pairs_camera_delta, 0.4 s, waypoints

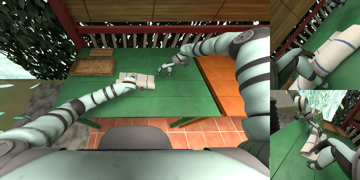R 197 -95 635, -8 81 58, -96 -21 17, 34, tips 13 16 104, 17 62 105, 4 63 105. L -8 -56 693, 2 37 93, -9 93 -36, 81, tips 13 10 103, 18 -88 104, 4 -89 105. Base. Head 0 55. Camera 607, 0 -51 -86

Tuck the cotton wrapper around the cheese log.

R: position x=+0 y=+0 z=+0 grip=+1 thumb thumb_x=+0 thumb_y=-1 thumb_z=+0 index index_x=+0 index_y=+0 index_z=+0 middle middle_x=+0 middle_y=+1 middle_z=+0 | L: position x=+0 y=+4 z=+3 rotation rx=+12.5 ry=+0.9 rz=-0.7 thumb thumb_x=+0 thumb_y=+0 thumb_z=+1 middle middle_x=+0 middle_y=-1 middle_z=+0 | base forward=+0 left=+0 turn_left=+0.0 | head pan=-0.1 tilt=+0.0
